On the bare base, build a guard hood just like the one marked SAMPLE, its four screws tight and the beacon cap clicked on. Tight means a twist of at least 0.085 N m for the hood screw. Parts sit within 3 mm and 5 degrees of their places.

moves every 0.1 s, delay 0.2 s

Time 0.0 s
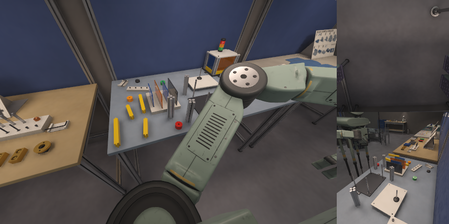C545 R629590284500600500404500473120e543539313

hold
R500494500e501502500
R500483501e503504500
R500477501e504501498
R500478500
R500485499
R500493499
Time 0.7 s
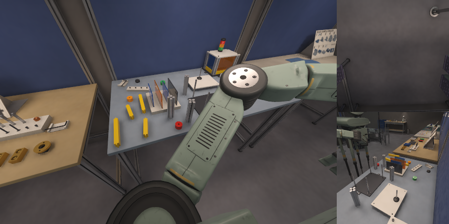C545 R629582284500600500404500473120e544540313

hold
hold
R500500500
B503496503
B508490508
B515482513
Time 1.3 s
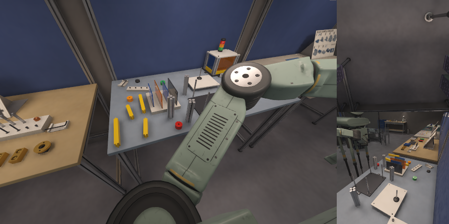C545 R629580284500600500404500473120e545538311

B520476518
B524470521
B528466525
B531463527
B533461529
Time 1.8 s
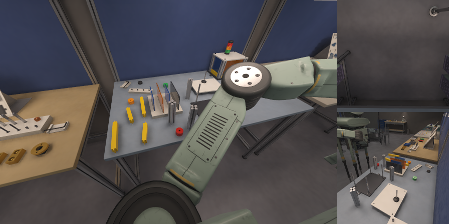C544 R629579284500600500404500473120e544538309

B534460530
B533461530
B532462529
B530465527
B527468524
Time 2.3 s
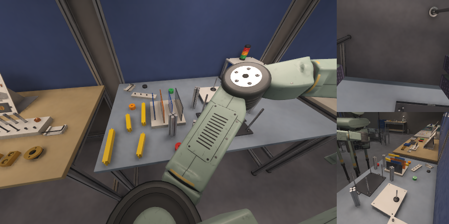C545 R629580284500600500404500473120e544538309

B522474519
B517479515
B512486511
B506493506
hold
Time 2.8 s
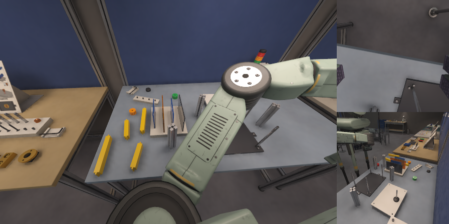C545 R629580284500600500404500473120e544538310

hold
hold
hold
R497500501500500500460
R483499503500503500460
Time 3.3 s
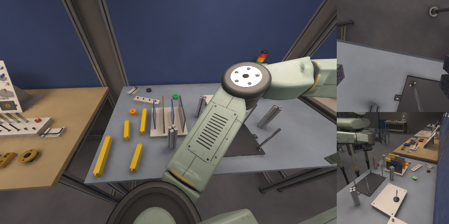C545 R629580284500600500404500473120e545538311

R467498506500505500460
R453497509500507500460
R444496511500509500460
R440496511500510501460
R441497510499509501466
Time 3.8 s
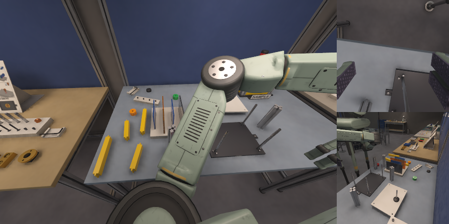C545 R613579287501600501402501481093e534537318

R443498510499509501500
R442499511499509501500
R442499511500509502500
R441499511500509502500
R440500513500510501500
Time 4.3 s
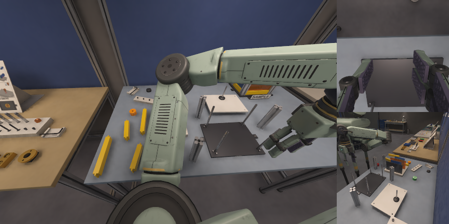C545 R582578292501600500400501498054e505539328

R440500513499510501500e440513499
R441500512499509501500e437507491
R441498510500509501500e434500481
R442498510500509502500e432497473
R442498511500509502500e433498466
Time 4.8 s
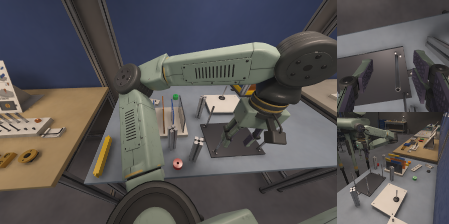C545 R550578299501600500401501515054e473546329

R453503509499508501500e446501468
R469507506499505501500e464502476
R484506504e481499485
R495502501500501501500
hold
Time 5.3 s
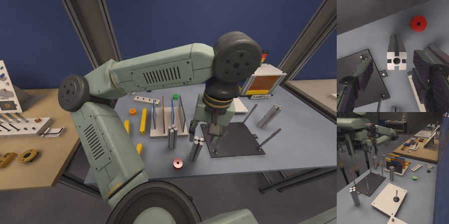C545 R527579303500600500404501528054e443546314

hold
R501515502500499500500
R502530504500498500500
R502538504
R502538502
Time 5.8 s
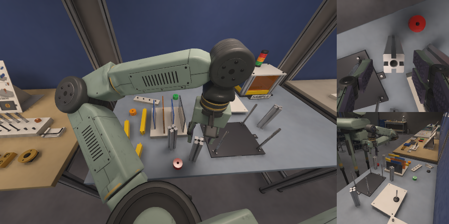C545 R527583304500600500404500528054e441547313

R501533500
R500526500
R500515500
hold
hold
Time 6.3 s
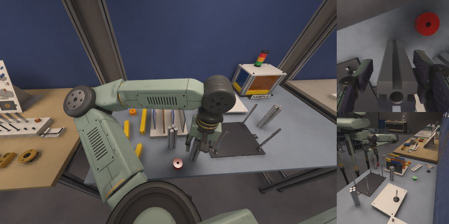C545 R527600304500600500404500527054e440556315

R500499500500500500466
hold
hold
hold
hold
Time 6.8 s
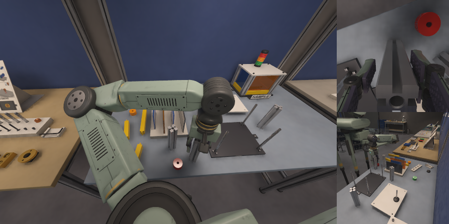C545 R527600304500600500404500527043e439557315

hold
hold
hold
R500498500
R500488500
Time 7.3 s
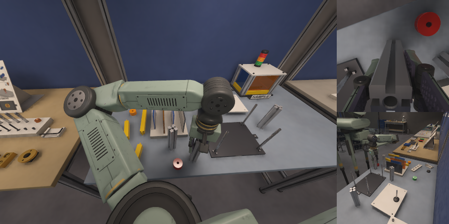C545 R527600304500600500404500527030e439556315

R500477500
R500473500e502484496
R500475500
R500485500
R500495500
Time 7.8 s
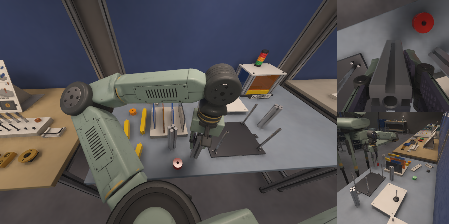C545 R527592304500600500404500527030e440553314

R500499500
hold
R501497500
R508485502500497500500
R515470504500494500500
R520458504500493499500
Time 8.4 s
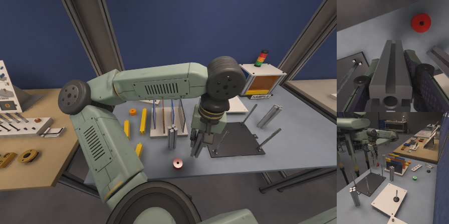C545 R527589304500600500404500527030e441550314

R522451505500491499500
R524449507500490499500
R527453509501489499500e527464494
R532464511501488499500e533474502
R536475512500487499500e538487511
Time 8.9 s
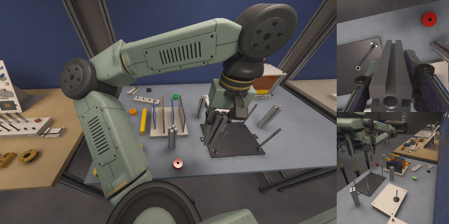C545 R538567307501600499401501513030e452535314

R530491510500491499500e532502516
R518503506501495499500e520510515
R507506502501497499500e508510510
hold
hold
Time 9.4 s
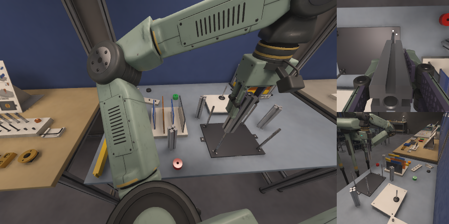C545 R552557312502600500400502495030e468530319

R500499500
R500500500
R500503499499500500500
R500506498
R500508498
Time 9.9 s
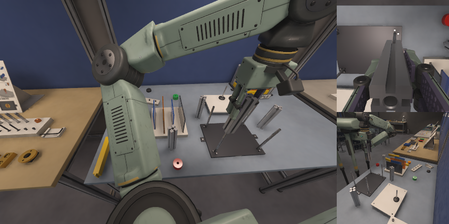C545 R553558312502600501400502494030e468531320

R499507499
R500504500
R500501500
hold
hold
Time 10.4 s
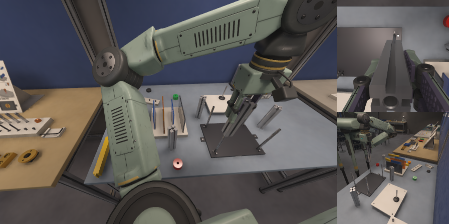C545 R553562312502600500400502494030e468533321

hold
R500515499
R500531499
R501540500
R501542500
R501541501
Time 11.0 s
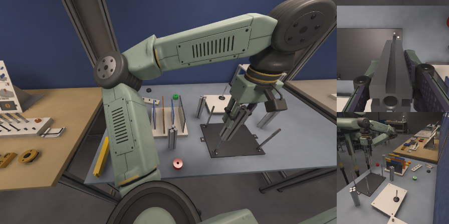C545 R553571311502600500400502494030e467536322

R501541501
R501538500
R501532499
R501524499
R501517500500500500516
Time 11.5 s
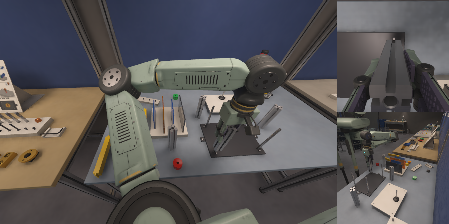C545 R553592311502600500400502494030e464546326

R501509500
R501503500
R500500500
hold
hold
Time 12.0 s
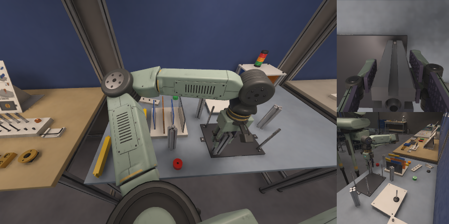C545 R553599311502600500400502494046e463549327

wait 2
R501482500
R502464500
R501453502500498500500
R500453506500494501508e503474489
R498464517500479501500
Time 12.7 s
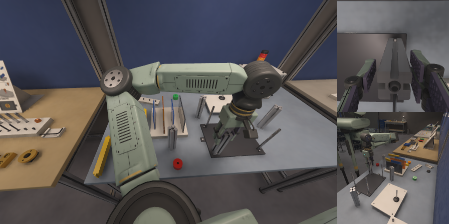C545 R554591311502600500400502494046e464546326

R496477527500464501500e497484490
R495489534500455500500e496495496
R495494538500451500500e497500499
R494496538500450500500e498499499
R494497537500450500500e499496497
